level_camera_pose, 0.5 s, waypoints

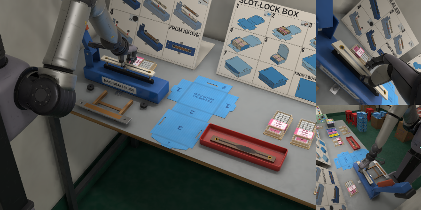R -142 1137 1491, -1 100 1, 50 0 87, 18, tips 11 24 104, 19 55 105, 5 55 105, -8 36 47. Camera 1239, -2 67 75, 100 3 0
R464784623499600501550500587018t500500500i500500500m500500500r500500500

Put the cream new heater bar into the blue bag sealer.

R464786623499600501550500586003t504525489i498486495m499487494r500499501
